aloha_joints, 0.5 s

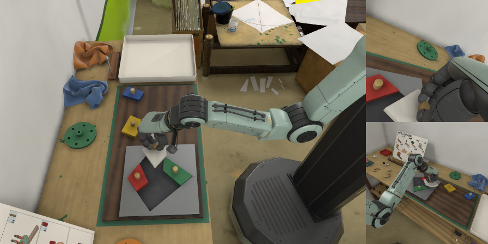R joints 10 15 99 -20 -83 31, 644 -151 104, 0 0 -100, 72 -69 0, 9, tips 20 42 148, 31 70 150, 8 69 150, -13 52 67. Torso joints 655. Camera 695 332 876, -17 -57 -80, -96 29 0
[0.172, 0.264, 1.734, -0.345, -1.451, 0.535, 0.08, 0.020, 0.042, 0.148, 0.031, 0.070, 0.150, 0.008, 0.069, 0.150, -0.013, 0.052, 0.067, 0.655]

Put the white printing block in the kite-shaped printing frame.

[0.097, 0.310, 1.580, -0.463, -1.434, 0.780, 0.00, 0.020, 0.046, 0.147, 0.031, 0.068, 0.149, 0.008, 0.068, 0.149, -0.013, 0.050, 0.072, 0.655]
